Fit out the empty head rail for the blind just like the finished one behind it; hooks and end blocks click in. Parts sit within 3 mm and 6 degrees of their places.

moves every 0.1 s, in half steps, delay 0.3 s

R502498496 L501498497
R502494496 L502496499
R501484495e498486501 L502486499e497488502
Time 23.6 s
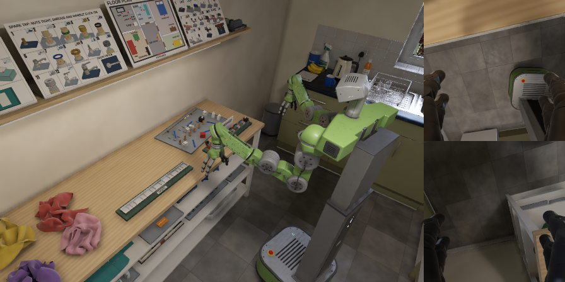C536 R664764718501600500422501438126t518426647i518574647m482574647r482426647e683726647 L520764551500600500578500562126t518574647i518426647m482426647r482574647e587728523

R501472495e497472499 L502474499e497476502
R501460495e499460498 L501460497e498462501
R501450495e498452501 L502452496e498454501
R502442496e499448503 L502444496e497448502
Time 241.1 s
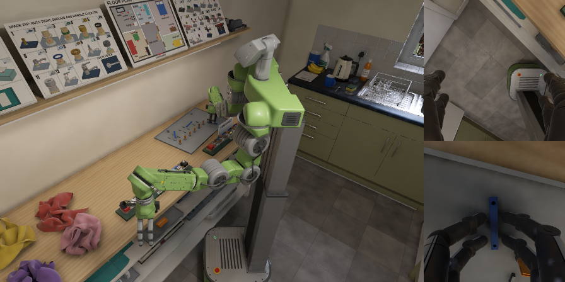C536 R519790710501600500471500404018t518483647i518517646m482518647r482482647e535719635 L452724421500600500497500600126t518574647i518426647m482426647r482574647e513689457

hold
Rt500505500i500496501m500494500r500505500
hold
Rt500505500i500495500r500506500
Rt500505500i500494500m500494500r500506500
Rt500505500i500494500m500494500r500506500
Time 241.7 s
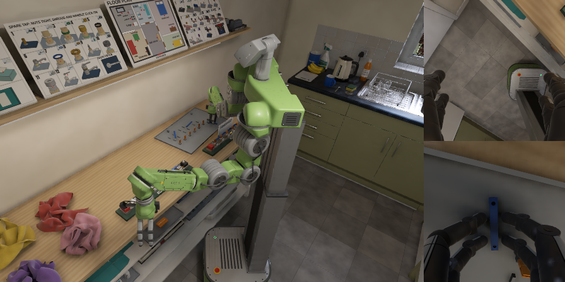C536 R519790710501600500471501404017t518484647i518517647m482517647r482483647e535719635 L452724420500600500497500600126t518574647i518426647m482426647r482574647e513689457

Rt500505500i500494500m500494500r500506500
Rt500501499i500498499m500498499r500502499
Rt500505497i500490495m500490495r500509495
Rt500505497r500509495
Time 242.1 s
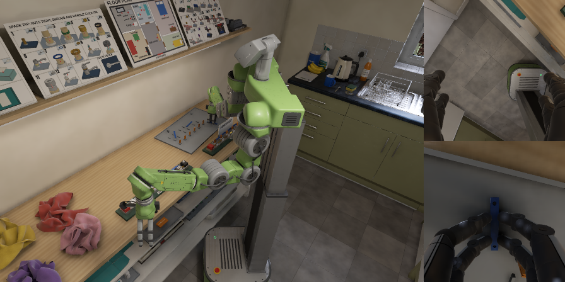C536 R519790709501600500471501404007t518489647i518512647m482511647r482489647e535719635 L452724420500600500497500600126t518574647i518426647m482426647r482574647e513689457

hold
Rt500504499m500492497r500508497
Rt500504498i500492497m500490496r500510496
Rt500505498i500490496m500489495r500511495
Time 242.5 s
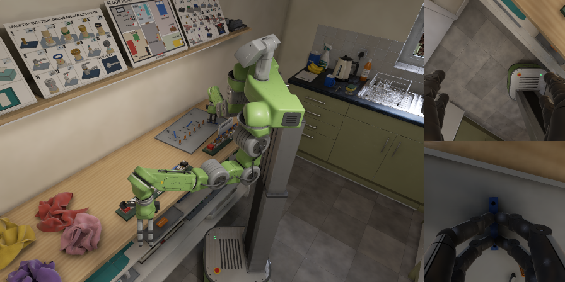C536 R519790710501600501471501404000t518494645i518507645m482507646r482492646e535719635 L452724420500600500497500600126t518574647i518426647m482426647r482574647e513689457

Rt500506497i500489495m500488494r500512494
R501500499t500507497i500488495m500487494r500514494
R501494499i500487494m500485493r500515493
R500482497t500509496i500485493m500484492r500516492
R500466494i500484492m500483491r500518491
R496456484500496500500t500510495i500483492m500482491
R487454468500492500500
R474460448500488500500
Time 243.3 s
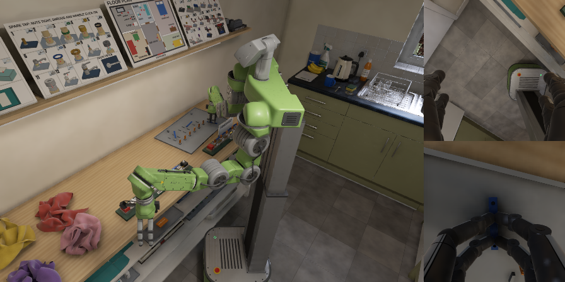C536 R519788710501600500471501404000t518494645i518507645m482507646r482492646e535719634 L452724421500600500497500600126t518574647i518426647m482426647r482574647e513689457

R459474423500482500500r500519490
R449484406499476499500
R441490397497474500500
R437490393497474500500
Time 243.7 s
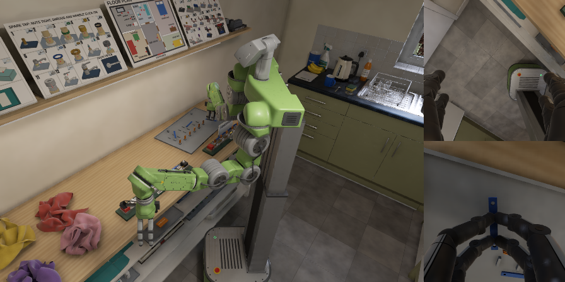C536 R516780703501600501476501403000t518494645i518507646m482507646r482492646e534722628 L452724421500600500497500600126t518574647i518426647m482426647r482574647e513689457

R437492393497474500500
R437494393497474500500
R437496393497474500500
R437498393499474501500
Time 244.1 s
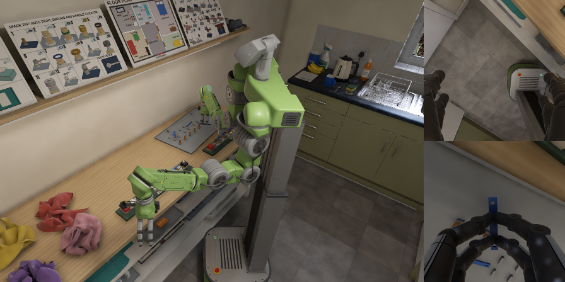C536 R503777682501600502494502400000t518494645i518507646m482507646r482492646e532729612 L452724420500600500497500600126t518574647i518426647m482426647r482574647e513689457

R434498392499474501500
R434498392497476500500
R435498394497476500500
R438498394499478501500
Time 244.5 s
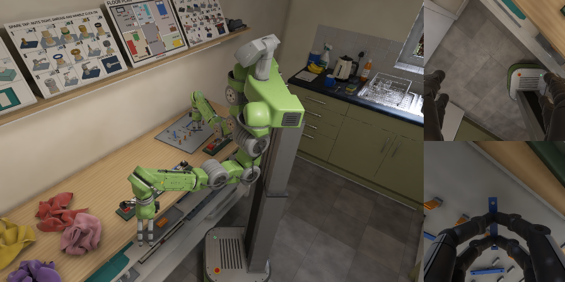C536 R491776663501600502510502401000t518494645i518507646m482507646r482492646e532732598 L452724420500600500497500600126t518574647i518426647m482426647r482574647e513689457

R438496394499478501500
R439496393499478501500
R442496390497478500500
R449496389497478500500
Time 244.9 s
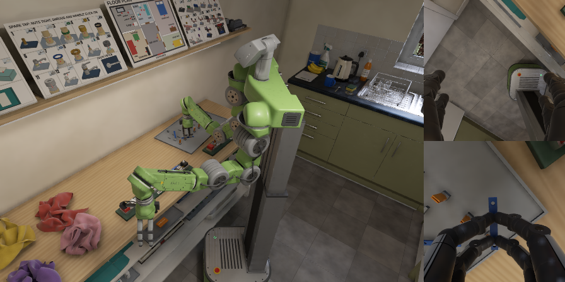C536 R475775637501600502530502405000t518494645i518507646m482507646r482492646e532733590 L452724420500600500497500600126t518574647i518426647m482426647r482574647e513689457

R455492386497478503500
R462490385497478503500
R470492381499478501500
R474496380499478501500
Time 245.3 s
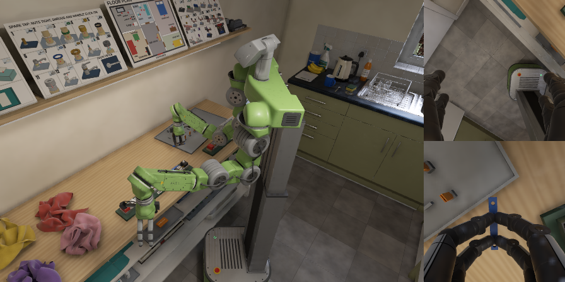C536 R462774614501600502545501411000t518494645i518507646m482507646r482492646e530733585 L452724420500600500497500600126t518574647i518426647m482426647r482574647e513689457

R480498377497476500500
R484496379497476500500
R487492379499476501500
R488494386499476501500
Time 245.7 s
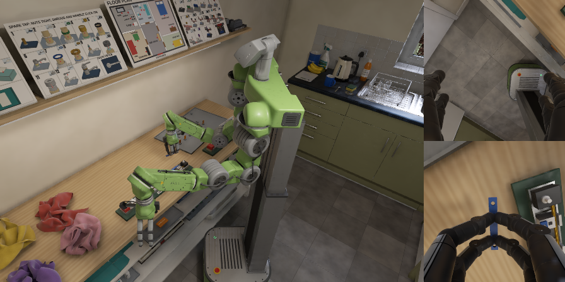C536 R455773592500600502557502418000t518494645i518507646m482507646r482492646e527733580 L452724420500600500497500600126t518574647i518426647m482426647r482574647e513689457

R487500400497478500500
R491508422497482500500
R494516449497488500500
R497518473499494501500
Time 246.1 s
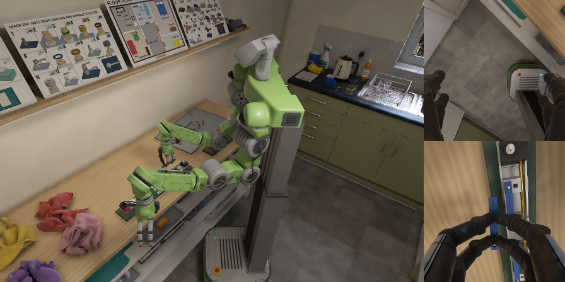C536 R450772564500600502572502431000t518494645i518507646m482507646r482492646e523732574 L452724420500600500497500600126t518574647i518426647m482426647r482574647e513689457

R500514492
R503508500499498501500
hold
hold
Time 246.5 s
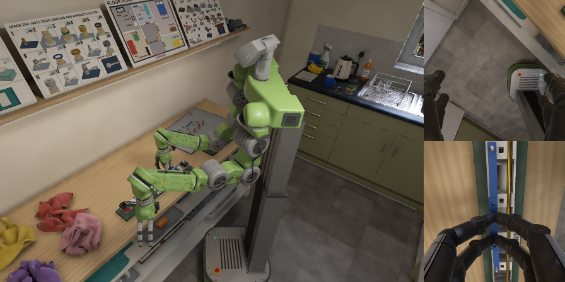C536 R448775552500600502578501438000t518494645i518507646m482507646r482492646e520732571 L452724420500600500497500600126t518574647i518426647m482426647r482574647e513689457

hold
hold
hold
R501500504
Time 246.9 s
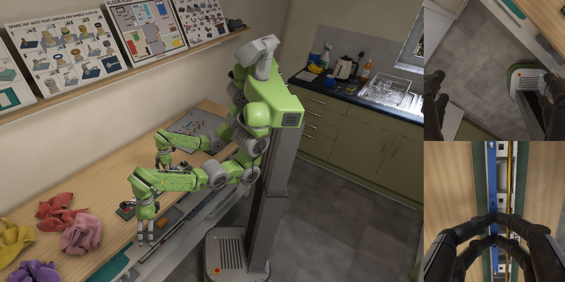C536 R448776551500600501579501439000t518494645i518507646m482507646r482492646e520733571 L452724420500600500497500600126t518574647i518426647m482426647r482574647e514689457

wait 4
R503498500499500501500
hold
R503502500
R503504500
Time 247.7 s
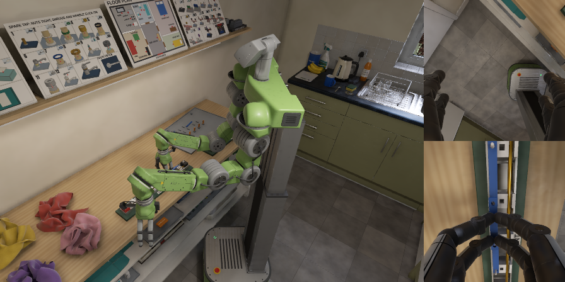C536 R448777551500600501579501439000t518494645i518507646m482507646r482492646e520733571 L452724420500600500497500600126t518574647i518426647m482426647r482574647e513689457

R503506500500500503500
R501508501
R501510501
R501506501
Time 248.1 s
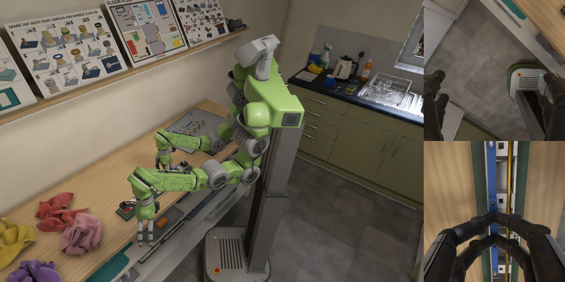C536 R448777551499600501579501439000t518494645i518507646m482507646r482492646e521733571 L452724420500600500497500600126t518574647i518426647m482426647r482574647e513689457

R503502503
hold
hold
hold
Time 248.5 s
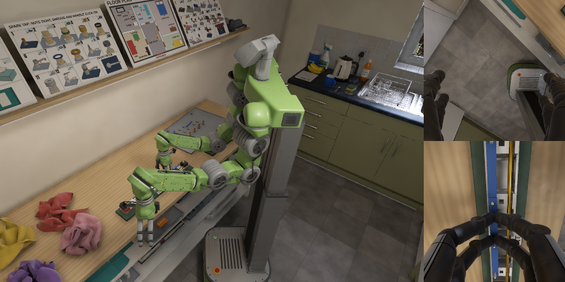C536 R448779551498600501579502439000t518494645i518507646m482507646r482492646e522734571 L452724420500600500497500600126t518574647i518426647m482426647r482574647e513689457

Rt500509495i500485492m500484491r500517491
Rt500502498i500494496m500493496r500508496
Rt500492501i500506500m500505500r500496500
Rt500489501i500511501m500511500r500491500
Rm500512501r500490501
Rt500494501m500508501
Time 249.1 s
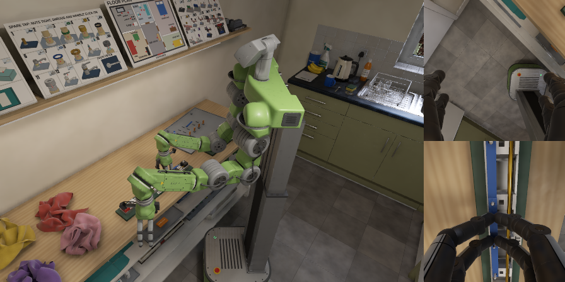C536 R448779551498600501579502439000t518494645i518507645m482507646r482492646e522734571 L452724420500600500497500600126t518574647i518426647m482426647r482574647e513689457

Rr500497501
hold
R501496501
R501490501
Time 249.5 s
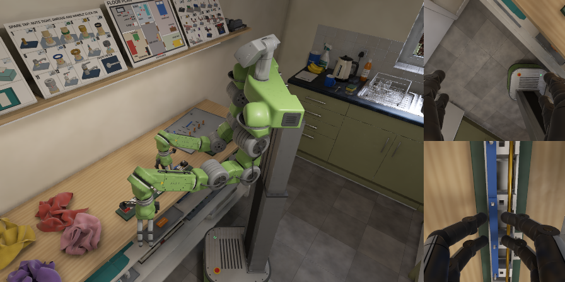C536 R448779551498600501579502439018t518483647i518517646m482517646r482482647e522734571 L452724420500600500497500600126t518574647i518426647m482426647r482574647e513689457

R501480504
R502470509
R506464521
R507466543
R508476568500498497500
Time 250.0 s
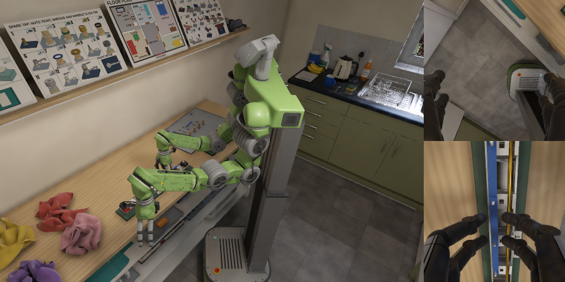C536 R448778551498600501579502439019t518483647i518517646m482517646r482482647e521734571 L452724420500600500497500600126t518574647i518426647m482426647r482574647e513689457

R512490592500496497500
R515500611500496500500
R516504621500496500500
R519506624501496499500
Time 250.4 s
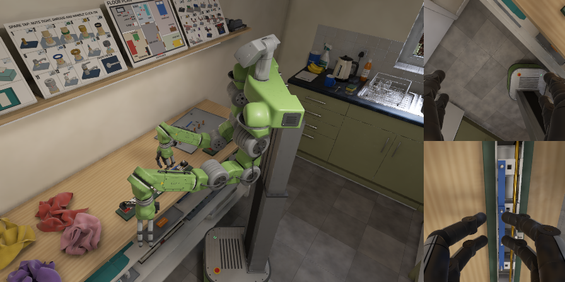C536 R449770560498600501579502439019t518483647i518518646m482517646r482482647e522731574 L452724420500600500497500600126t518574647i518426647m482426647r482574647e513689457

R520508623503494500500
R522508624503494500500
R523506626
R525506624501496499500
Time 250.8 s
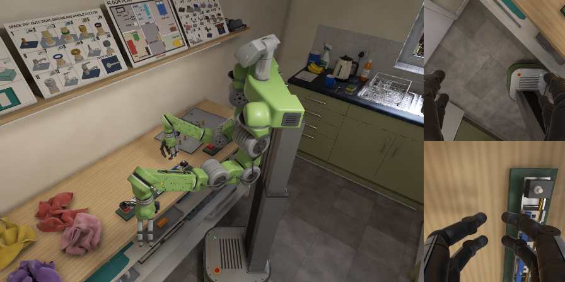C536 R453771585499600500581501441019t518483647i518518646m482517646r482482647e527731580 L452724420500600500497500600126t518574647i518426647m482426647r482574647e513689457

R523508623503494500500
R522508621503496500500
R523506623503496500500
R525506624503496500500
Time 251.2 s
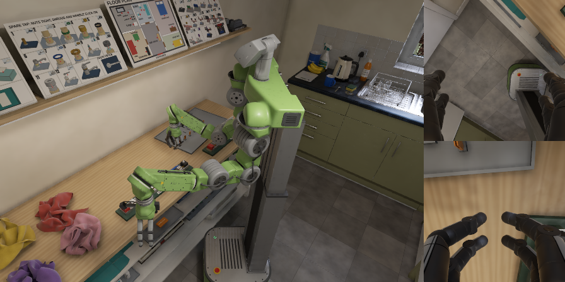C536 R457772608499600500583501444019t518483647i518518646m482517646r482482647e528730585 L452724420500600500497500600126t518574647i518426647m482426647r482574647e513689457

R523506623503496500500
R522506624503496500500
R523506623503494500500
R525504621
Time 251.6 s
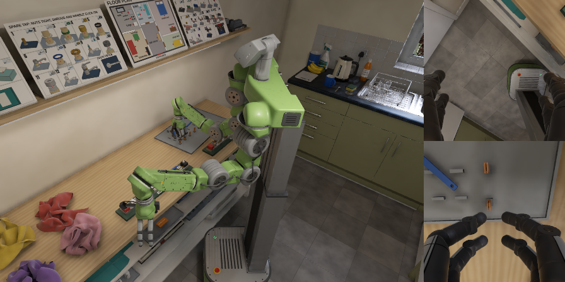C536 R463774638499600500585501447019t518483647i518518646m482517646r482482647e524729594 L452724420500600500497500600126t518574647i518426647m482426647r482574647e513689457

R526504620503496500500
R526506620503496500500
R523504620503496500500
R523506617503496500500
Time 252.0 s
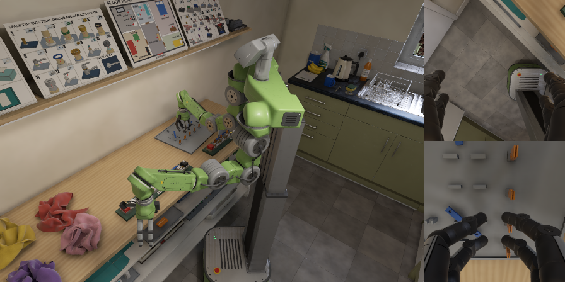C536 R468776664499600500587501450019t518483647i518518646m482517646r482482647e520725608 L452724420500600500497500600126t518574647i518426647m482426647r482574647e513689457

R521510608503496500500
R517514590503496500500
R510514564
R505512538504498502500
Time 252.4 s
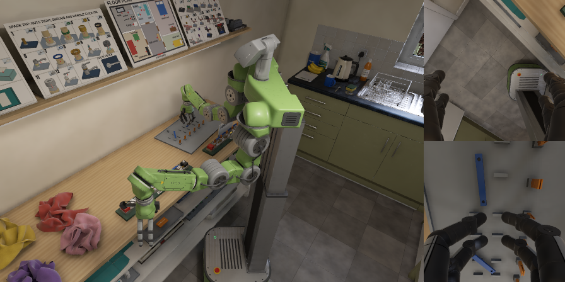C536 R474778690500600500588500453019t518483647i518518646m482517646r482482647e516716625 L452724420500600500497500600126t518574647i518426647m482426647r482574647e513689457

R502508517
R500504503
hold
R500498497501500501500
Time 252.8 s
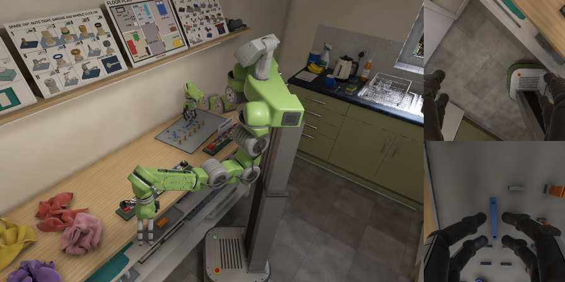C536 R476782705500600500589500455019t518483647i518518646m482517646r482482647e513706638 L452724421500600500497500600126t518574647i518426647m482426647r482574647e513689457

hold
hold
hold
hold
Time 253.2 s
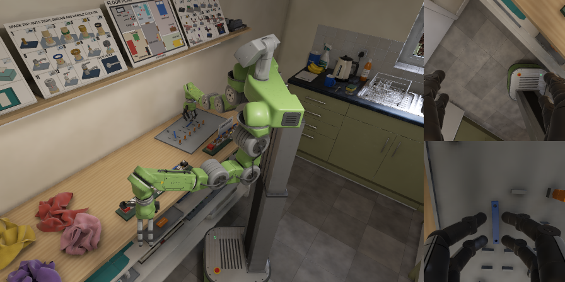C536 R476782705500600501589501455019t518483647i518518646m482517646r482482647e513706638 L452724420500600500497500600126t518574647i518426647m482426647r482574647e513689457

R502496496
R503496494
hold
hold
hold
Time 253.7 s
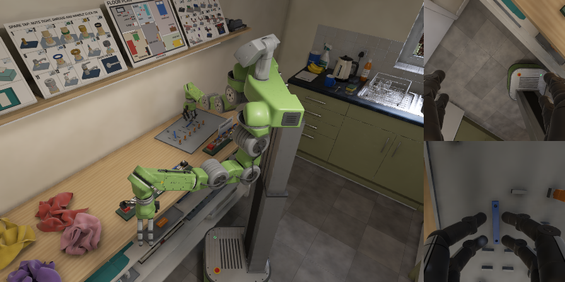C536 R476782705499600501589501455019t518483647i518518646m482517646r482482647e513706638 L452724421500600500497500600126t518574647i518426647m482426647r482574647e513689457

R501504499
R500512497
R502520496500498500500
R502526496
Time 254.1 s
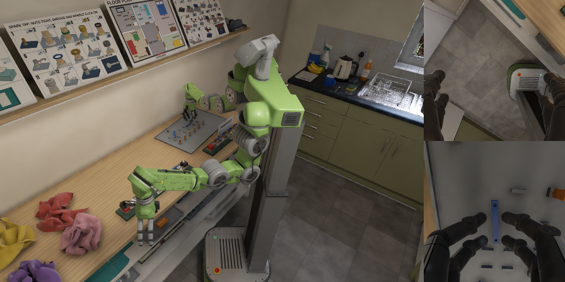C536 R476782705499600501589501455019t518483647i518518646m482517646r482482647e513707638 L452724421500600500497500600126t518574647i518426647m482426647r482574647e513689457

R502524496
R502520496
R503512497
R503504497
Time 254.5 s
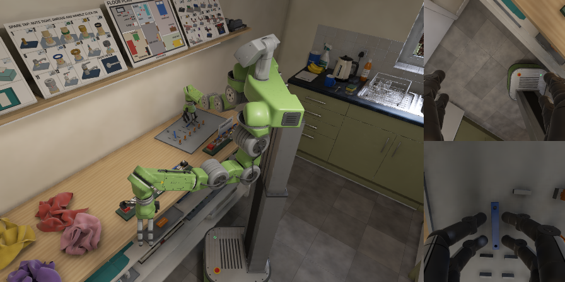C536 R476787705500600501590500456019t518483647i518518646m482517646r482482647e513706639 L452724421500600500497500600126t518574647i518426647m482426647r482574647e513689457

hold
hold
Rt500505500i500495500m500495500r500506500
hold
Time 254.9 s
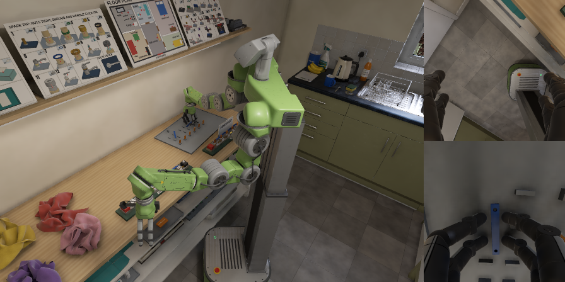C536 R476790704499600501590501456019t518483647i518518646m482517646r482483647e513706639 L452724420500600500497500600126t518574647i518426647m482426647r482574647e513689457

Rt500505500
Rt500505500i500495500m500495500r500506500
Rt500505500i500495500m500495500r500506500
Rt500505500i500495500m500495500r500506500
Rt500501500i500499500m500498500r500503500
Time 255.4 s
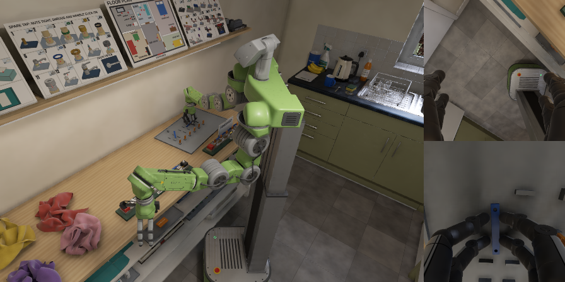C536 R476790704499600501590501456010t518487647i518513647m482513646r482487647e513706639 L452724420500600500497500600126t518574647i518426647m482426647r482574647e513689457

R503502497t500505498i500493497m500493497r500508496
Rt500506497i500491496m500492496r500510495
hold
Rt500505498i500492497m500492497r500509497
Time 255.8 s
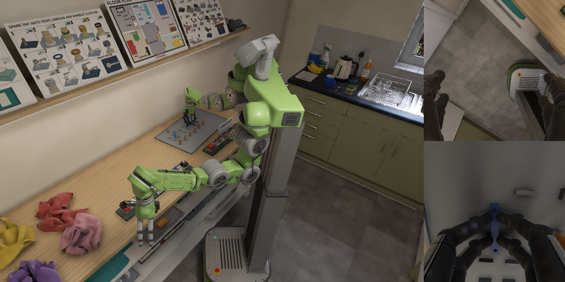C536 R476790704499600501590501456004t518491647i518510647m482510647r482490648e513706639 L452724420500600500497500600126t518574647i518426647m482426647r482574647e513689457

Rt500505498i500490496m500490496r500510496
Ri500489495m500489495r500512495
Rt500506497i500488495m500488495r500513494
Rt500507497i500487494m500487494r500514494
Rt500508496i500485493m500485493r500515492
Rt500509496i500484493m500484493r500517492
R503500497t500509495i500483492m500483492r500518491
R504492496t500510495i500482491m500482491r500519490
R503480494
R502466496
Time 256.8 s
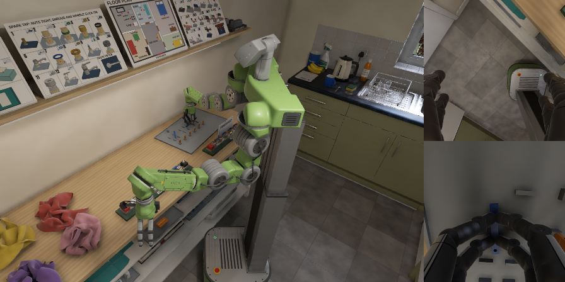C536 R476790704499600501590501456000t518495645i518508646m482508646r482493646e512706639 L452724420500600500497500600126t518574647i518426647m482426647r482574647e513689457

R499458484
R493456466
R486466440500502500500
R477476413
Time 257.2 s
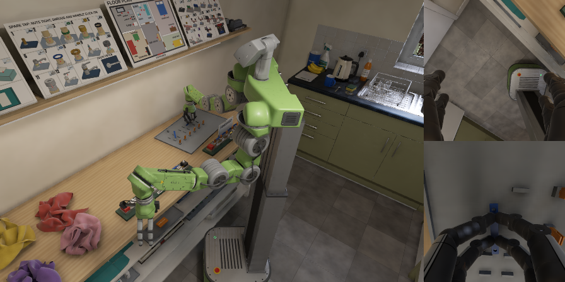C536 R476785704499600501590501456000t518495645i518508646m482508646r482493646e513708637 L452724421500600500497500600126t518574647i518426647m482426647r482574647e513689457

R472488393499504499500
R468494385
R467496381499504499500
R467496378497504500500
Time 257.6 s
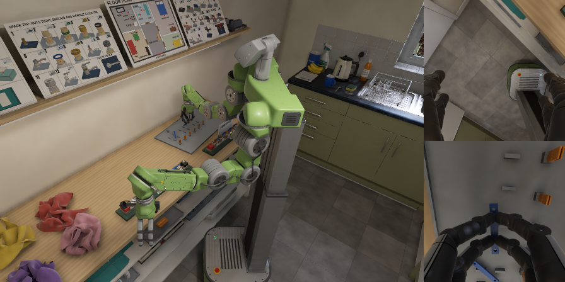C536 R473779692499600502589502455000t518495645i518508646m482508646r482493646e515716626 L452724421500600500497500600126t518574647i518426647m482426647r482574647e513689457

R465496380497504500500
R467496384
R467496384497504500500
R468496383497504500500
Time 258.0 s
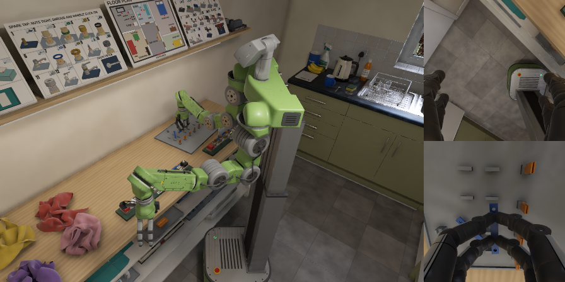C536 R464778664499600502588501452000t518495645i518508646m482508646r482493646e517724610 L452724420500600500497500600126t518574647i518426647m482426647r482574647e513689457

R467496381497504500500
R465498380
R465498380499504499500
R467494381
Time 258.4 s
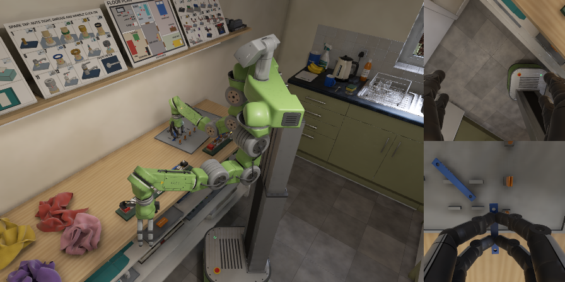C536 R457777639500600502586501450000t518495645i518508646m482508646r482493646e520728597 L452724420500600500497500600126t518574647i518426647m482426647r482574647e513689457

R465492382499504501500
R467492381
R470494381499504501500
R469498384497504500500
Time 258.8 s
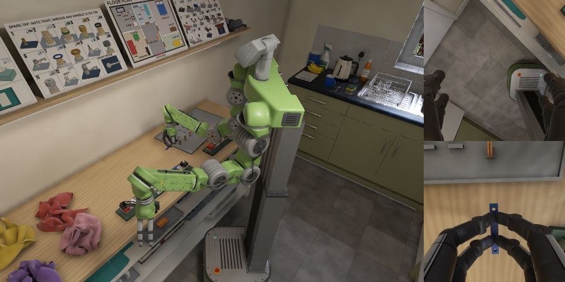C536 R449776614500600502585501448000t518495645i518508646m482508646r482493646e520729589 L452724420500600500497500600126t518574647i518426647m482426647r482574647e513689457

R468500385497504500500
R464498384
R462494382499504501500
R464490381
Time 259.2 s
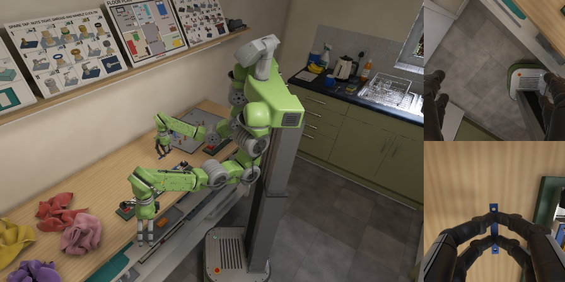C536 R441775589500600502584501445000t518495645i518508646m482508646r482493646e517730582 L452724420500600500497500600126t518574647i518426647m482426647r482574647e513689457

R467490381499504501500
R467492381
R468494383497504500500
R467494384
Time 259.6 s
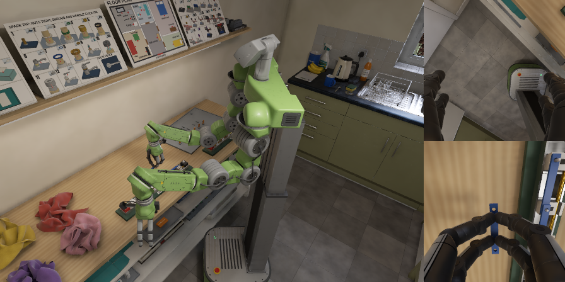C536 R433774563500600502582501443000t518495645i518508646m482508646r482493646e509728574 L452724420500600500497500600126t518574647i518426647m482426647r482574647e514689457

R465494385497504503500
R465494385
R469496393499504501500
R474498407
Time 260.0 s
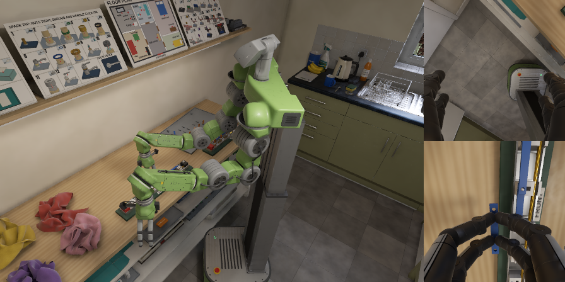C536 R426773541501600502581500441000t518495645i518508646m482508646r482493646e498722563 L452724420500600500497500600126t518574647i518426647m482426647r482574647e514689458

R480504431497502503500
R489510456
R495512480
R497510494
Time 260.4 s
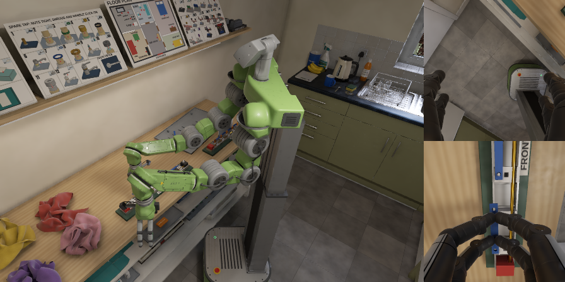C536 R419773515501600502579501439000t518495645i518507646m482508646r482493646e488711550 L452724420500600500497500600126t518574647i518426647m482426647r482574647e514689458

R500506500
R503502503
hold
hold
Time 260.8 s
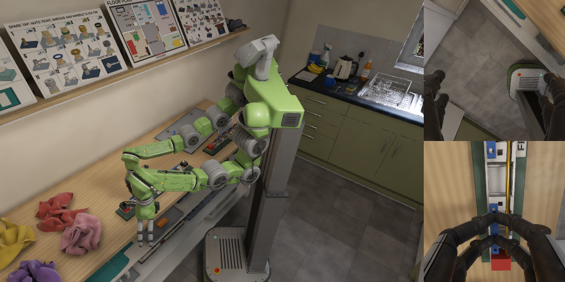C536 R417776511500600501579501438000t518495645i518507646m482508646r482493646e485707546 L452724420500600500497500600126t518574647i518426647m482426647r482574647e514689458

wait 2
R504500507
R502500509
hold
R503496503
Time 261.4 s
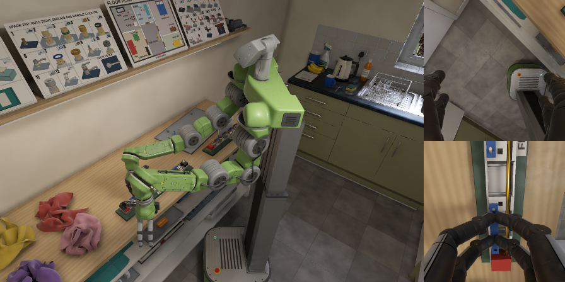C536 R417776511500600501579501439000t518495645i518507646m482508646r482493646e485707546 L452724420500600500497500600126t518574647i518426647m482426647r482574647e514689458

hold
hold
R504498502501502501500
R504498502503504503500
hold
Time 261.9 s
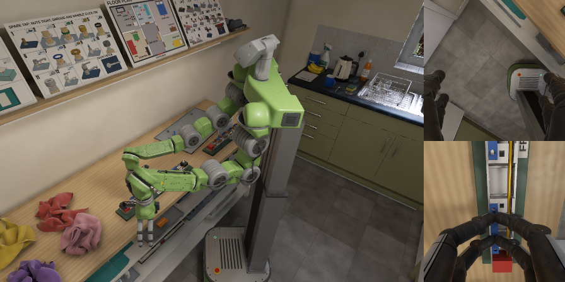C536 R417777512500600501579501439000t518495645i518507646m482508646r482493646e486708547 L452724420500600500497500600126t518574647i518426647m482426647r482574647e514689458

R503500500
R503504503
R503506503
R503508503
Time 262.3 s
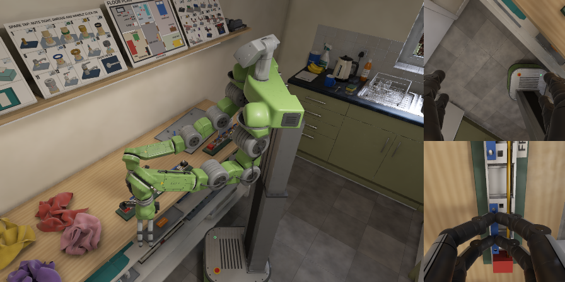C536 R417777511499600502578503437000t518495645i518507646m482508646r482493646e486708546 L452724420500600500497500600126t518574647i518426647m482426647r482574647e514689458

R501506501
R503508503
R503508503
R503504503
